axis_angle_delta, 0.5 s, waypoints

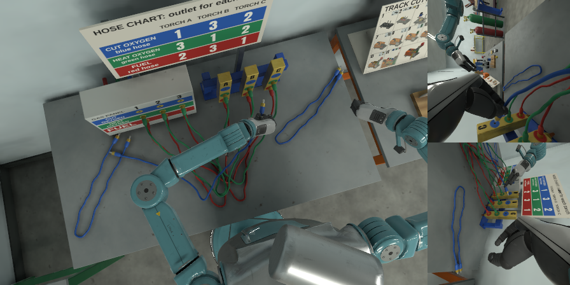R 448 -410 253, 57 -30 -77, 48 88 1, 10, tips 15 29 124, 15 65 125, 6 43 75. L 507 -83 213, 62 -23 -75, 35 94 0, 0, tips 16 -38 126, 16 -56 127, 7 -45 63. Base. Camera 268 160 1274, 18 -6 -98, -27 -96 0

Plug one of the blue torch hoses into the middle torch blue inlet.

right position: -0.1 0.3 0.2; rotation: -0.97 -0.16 -0.20 0.2; gripper: 1.0; thumb: 0.0 0.0 0.0; index: 0.0 0.1 0.0; middle: 0.0 0.0 0.0
left position: -0.1 0.3 0.1; rotation: -0.99 -0.10 0.09 0.2; thumb: 0.4 -3.5 -1.7; index: 0.7 3.4 -1.8; middle: 0.0 0.0 0.1
base: 0.0 0.2 0.1
